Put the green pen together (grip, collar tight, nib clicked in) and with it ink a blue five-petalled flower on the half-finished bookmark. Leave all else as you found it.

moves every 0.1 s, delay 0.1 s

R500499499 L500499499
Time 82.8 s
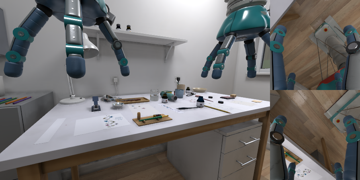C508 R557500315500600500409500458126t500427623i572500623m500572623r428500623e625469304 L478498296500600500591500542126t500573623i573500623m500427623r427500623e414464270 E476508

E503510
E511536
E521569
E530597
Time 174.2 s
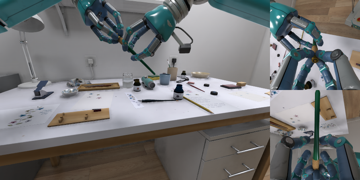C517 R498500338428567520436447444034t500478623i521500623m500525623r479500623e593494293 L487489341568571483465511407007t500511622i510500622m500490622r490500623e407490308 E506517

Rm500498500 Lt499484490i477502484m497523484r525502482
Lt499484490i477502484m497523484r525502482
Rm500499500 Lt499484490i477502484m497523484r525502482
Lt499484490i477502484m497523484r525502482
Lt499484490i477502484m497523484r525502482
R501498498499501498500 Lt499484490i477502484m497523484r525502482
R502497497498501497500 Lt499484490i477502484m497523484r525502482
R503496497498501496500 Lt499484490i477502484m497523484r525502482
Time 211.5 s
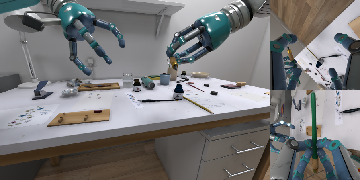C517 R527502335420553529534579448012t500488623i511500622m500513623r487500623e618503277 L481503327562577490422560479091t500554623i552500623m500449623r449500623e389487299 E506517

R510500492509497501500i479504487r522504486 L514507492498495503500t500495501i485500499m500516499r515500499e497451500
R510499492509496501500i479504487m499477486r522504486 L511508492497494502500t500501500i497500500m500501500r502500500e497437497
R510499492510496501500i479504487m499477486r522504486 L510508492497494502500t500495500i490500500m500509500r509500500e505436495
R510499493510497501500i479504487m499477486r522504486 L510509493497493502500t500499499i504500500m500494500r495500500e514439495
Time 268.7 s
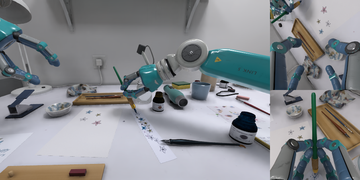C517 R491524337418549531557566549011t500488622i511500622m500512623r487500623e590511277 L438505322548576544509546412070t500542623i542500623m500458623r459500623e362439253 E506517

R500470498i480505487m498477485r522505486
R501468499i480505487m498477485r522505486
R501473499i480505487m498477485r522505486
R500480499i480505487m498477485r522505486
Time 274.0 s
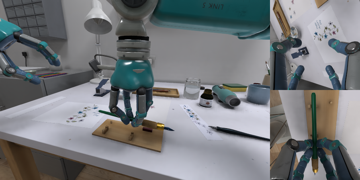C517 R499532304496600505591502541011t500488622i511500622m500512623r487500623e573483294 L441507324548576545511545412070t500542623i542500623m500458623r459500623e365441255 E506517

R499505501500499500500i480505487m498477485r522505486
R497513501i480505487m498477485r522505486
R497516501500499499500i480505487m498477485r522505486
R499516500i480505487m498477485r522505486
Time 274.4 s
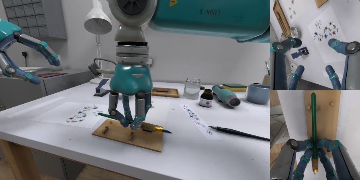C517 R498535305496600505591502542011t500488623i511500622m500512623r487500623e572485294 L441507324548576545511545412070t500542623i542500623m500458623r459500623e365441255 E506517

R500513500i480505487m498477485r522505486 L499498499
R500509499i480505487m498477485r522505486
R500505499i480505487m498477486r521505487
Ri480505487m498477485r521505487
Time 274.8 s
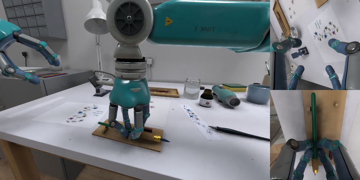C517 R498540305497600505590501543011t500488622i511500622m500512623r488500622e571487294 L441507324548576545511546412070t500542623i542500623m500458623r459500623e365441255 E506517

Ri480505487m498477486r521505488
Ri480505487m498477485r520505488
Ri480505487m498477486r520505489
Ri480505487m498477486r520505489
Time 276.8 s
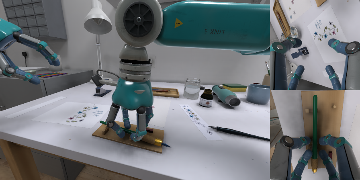C517 R498540305491599507590505543032t500477622i521500622m500522623r481500621e574489293 L441507324548576545511545412070t500542623i542500623m500458623r459500623e365441255 E506517

Rr499500501
Rr503500500
Rm500499500r504500500
hold
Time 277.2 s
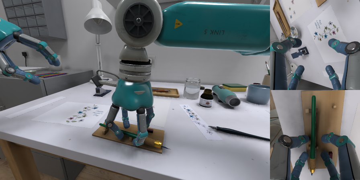C517 R498540305491599507590505543037t500475623i525500623m500526623r472500623e574489293 L441507324548576545511545412070t500542623i542500623m500458623r459500623e365441255 E506517

hold
R499491498
R499482497
R500472497
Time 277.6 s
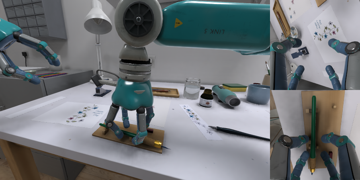C517 R498539304491599507590505543037t500475623i525500623m500525623r475500623e574488293 L441507324548576545511545412070t500542623i542500623m500458623r459500623e365441255 E506517

R503465497
R510462497e509485501
R517464496
R523469495
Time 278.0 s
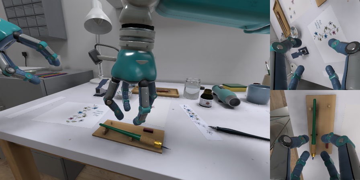C517 R500526304491599507590505543037t500475623i525500623m500525623r475500623e576481294 L441507324548576545511546412070t500542623i542500623m500458623r459500623e365441255 E506517

R526472495
R524476496
R520480496e519484497
R515484496e515482497
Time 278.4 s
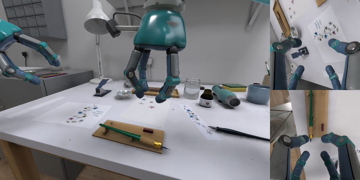C517 R510514302491599507590505543037t500475623i525500623m500525623r475500623e585476293 L441507324548576545511545412070t500542623i542500623m500458623r459500623e365441255 E506517

R511488497e511486497
R506493498e506492498
Re503497499
R500499500
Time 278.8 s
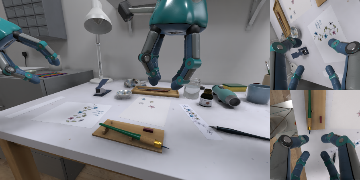C517 R515509301491599507590505543037t500475623i525500623m500525623r475500623e590470292 L441506324548576545511546412070t500542623i542500623m500458623r459500623e365441255 E506517

hold
hold
hold
hold
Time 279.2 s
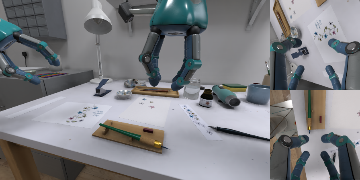C517 R515509301492599507590505543037t500475623i525500623m500525623r475500623e590470292 L441507324548576545511545412070t500542623i542500623m500458623r459500623e365441255 E506517

hold
hold
hold
hold
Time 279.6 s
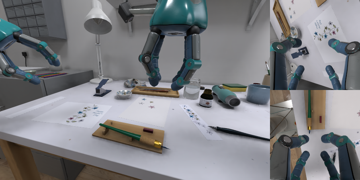C517 R515509301492599507590505543037t500475623i525500623m500525623r475500623e590470292 L441507324548576545511545412070t500542623i542500623m500458623r459500623e365441255 E506517

hold
hold
hold
hold
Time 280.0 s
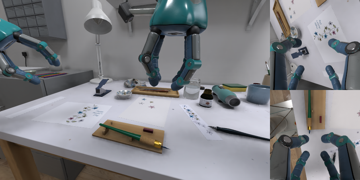C517 R515509301492599507590505543037t500475623i525500623m500525623r475500623e590470292 L441507324548576545511545412070t500542623i542500623m500458623r459500623e365441255 E506517

hold
hold
hold
hold
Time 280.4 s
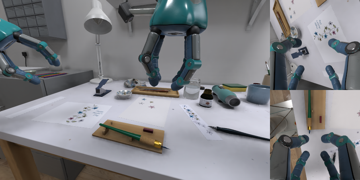C517 R515509301492599507590505543037t500475623i525500623m500525623r475500623e590470292 L441507324548576545511545412070t500542623i542500623m500458623r459500623e365441255 E506517

done
